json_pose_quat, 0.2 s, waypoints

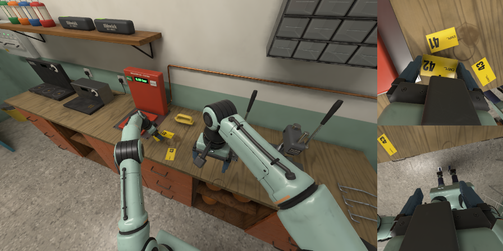R 292 56 313, 0 0 -100, 0 -100 0, 94. L 526 464 56, 37 -20 -91, -47 -88 0, 89. Camera 31 31 746, 66 27 -70, 38 -93 0
{"right": {"position": [0.292, 0.056, 0.313], "rotation": [0.001, 1.000, 0.000, 0.001], "gripper": 0.094}, "left": {"position": [0.526, 0.464, 0.056], "rotation": [0.052, 0.948, -0.237, 0.208], "gripper": 0.089}}

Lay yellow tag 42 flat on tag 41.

{"left": {"position": [0.579, 0.440, 0.059], "rotation": [0.011, 0.974, -0.061, 0.217], "gripper": 0.075}}
